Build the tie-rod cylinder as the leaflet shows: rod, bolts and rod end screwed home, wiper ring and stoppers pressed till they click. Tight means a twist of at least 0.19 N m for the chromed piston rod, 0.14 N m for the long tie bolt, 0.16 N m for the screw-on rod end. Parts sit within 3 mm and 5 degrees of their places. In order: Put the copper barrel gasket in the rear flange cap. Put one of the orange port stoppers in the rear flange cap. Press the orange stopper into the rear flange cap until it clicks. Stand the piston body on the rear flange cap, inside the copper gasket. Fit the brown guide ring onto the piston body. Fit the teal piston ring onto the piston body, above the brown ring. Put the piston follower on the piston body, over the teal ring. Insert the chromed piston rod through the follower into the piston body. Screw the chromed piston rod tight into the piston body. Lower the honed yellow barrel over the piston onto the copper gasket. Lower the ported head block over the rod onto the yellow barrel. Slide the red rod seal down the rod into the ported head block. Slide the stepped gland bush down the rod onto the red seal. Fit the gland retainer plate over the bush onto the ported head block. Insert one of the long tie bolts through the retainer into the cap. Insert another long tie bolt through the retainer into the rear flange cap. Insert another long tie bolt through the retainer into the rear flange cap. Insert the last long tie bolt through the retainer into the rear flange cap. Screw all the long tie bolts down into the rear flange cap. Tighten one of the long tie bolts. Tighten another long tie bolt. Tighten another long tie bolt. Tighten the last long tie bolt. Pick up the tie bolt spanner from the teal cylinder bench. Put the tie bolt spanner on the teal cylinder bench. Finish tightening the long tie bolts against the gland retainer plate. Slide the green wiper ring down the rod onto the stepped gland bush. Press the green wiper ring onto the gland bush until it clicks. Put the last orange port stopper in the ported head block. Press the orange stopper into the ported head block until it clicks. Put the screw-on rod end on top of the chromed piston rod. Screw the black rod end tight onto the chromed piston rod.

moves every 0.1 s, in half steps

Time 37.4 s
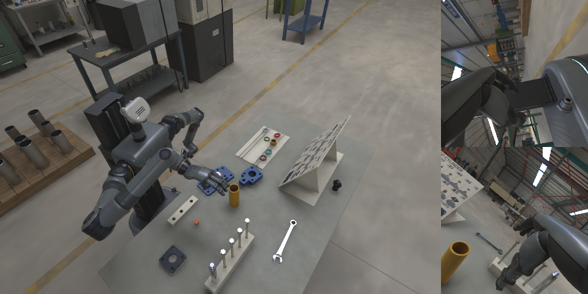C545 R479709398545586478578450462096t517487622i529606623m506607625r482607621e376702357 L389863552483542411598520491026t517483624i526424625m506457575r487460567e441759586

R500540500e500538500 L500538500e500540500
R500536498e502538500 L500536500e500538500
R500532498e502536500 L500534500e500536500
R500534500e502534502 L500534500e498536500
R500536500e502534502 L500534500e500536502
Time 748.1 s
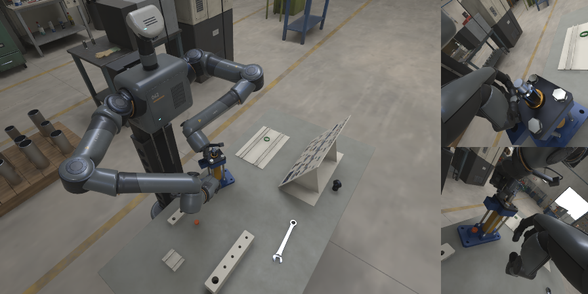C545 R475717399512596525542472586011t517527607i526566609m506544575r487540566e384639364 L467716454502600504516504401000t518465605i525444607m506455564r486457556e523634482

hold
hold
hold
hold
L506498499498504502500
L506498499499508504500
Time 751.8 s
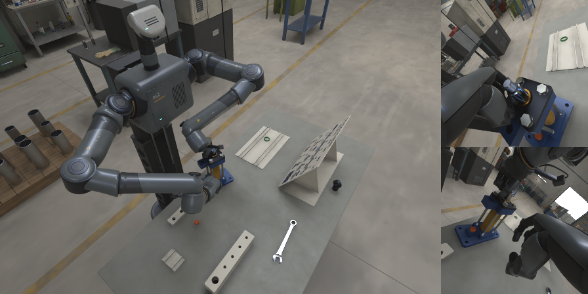C545 R476718399512596525543472586011t517527607i526566609m506544575r487540566e384639364 L471715452503600503500503400000t512454604i524457603m506456571r487460563e523632481

R496498501 Lr500500501
hold
R496498501 Lm500500501
hold
Lt506501502
R496498501
Lt506500502
Li500496504r500500499
Lm500500499
hold
Lt506499502
Lr500499499
Lm500500499
hold
Lt507498501
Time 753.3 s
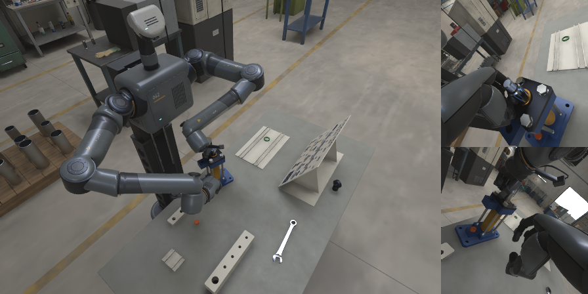C545 R476718399512596525543472586011t517527607i526566609m506544575r487540566e384639364 L471715452503600503502503400000t511456604i524457603m506456570r487459563e523632481

hold
hold
Lr500500499
Lt507497500i500497503
Lt507496500
Li500498503m500500499
hold
hold
Lt507495500
Lt507494499i500499502r500500499
Lt508493498i500500501m500500499
Lr500500499
Lt508491497i500502501m500500499r500500499
Lt509490497i500503501m500500499
Lt509489496i500503500m500499498r500499498
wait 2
Lm500500499
Li500504500
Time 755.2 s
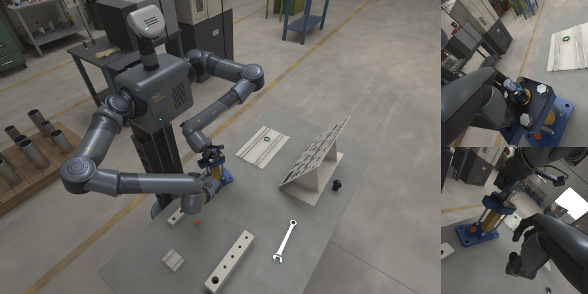C545 R476718399512596525543472586011t517527607i526566609m506544575r487540566e384639364 L471715452503600504503504400000t510459606i524456603m506455566r487458559e523632481

Lt509487495
Lt509487495
Lt508492497i500499502
L490504512t508499499i501492504m500501503r500501502
L490500512t508508501i502482505m500501507r500502506
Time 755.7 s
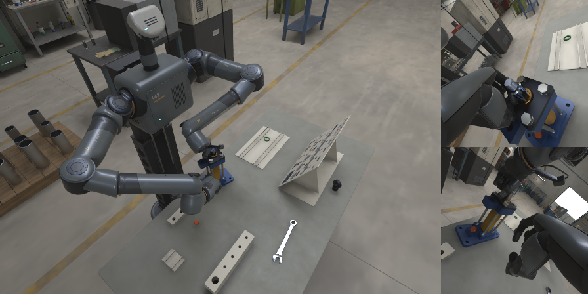C545 R475718399512596525543472586011t517527607i526566609m506544575r487540566e384639364 L470715452503600503504503400000t510460607i524457604m506456567r487458560e523632481

L490496512t507513501i502478506m500501508r500502507
L488492512500498500500t507513501i502477505m500500506
L491488506500492502500t502508500i501488502r500500503
L490488502503486504500i500497500
L488490502503484504500t501501500
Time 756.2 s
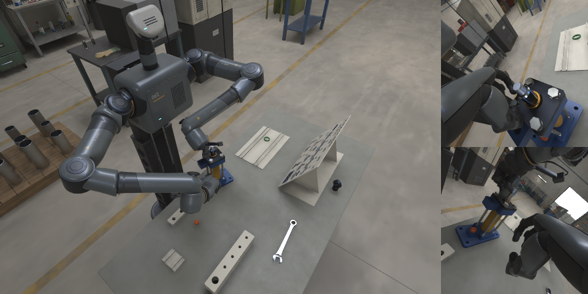C545 R475718399512596525542472586011t517527607i526566609m506544575r487540566e384639364 L467713454501600505510505401012t517473607i526433609m506457574r487460566e523632482

L486492503502486502500
L490496502
L494500503500498500500
hold
L502500500
